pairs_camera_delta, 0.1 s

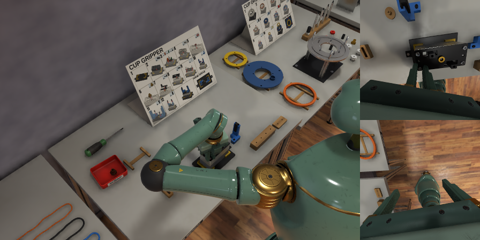R 758 -58 1293, 0 65 76, 82 43 -37, 110. L 116 141 1304, 0 64 76, 91 -31 26, 14. Base. Camera 1184, 0 -65 -76

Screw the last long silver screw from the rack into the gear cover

R: position x=+0 y=+0 z=+0 | L: position x=+0 y=+0 z=+0 rotation rx=-0.1 ry=-17.4 rz=-20.6 | base forward=+0 left=+0 turn_left=+0.0
